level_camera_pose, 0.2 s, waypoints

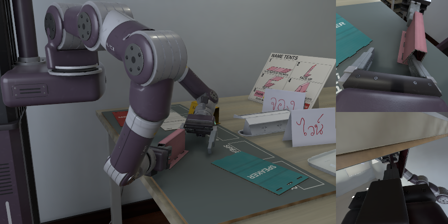R -3 340 802, 43 20 88, -90 0 44, 2. L 86 368 908, -28 51 -81, -94 2 33, 94. Base. Camera 400, 0 27 96, 100 0 0
R499585451543520588410500544002 L521592477472551419406502533094 B500500500

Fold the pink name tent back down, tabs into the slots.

R500585451544519588411498545000 L521593477472551419406503534094
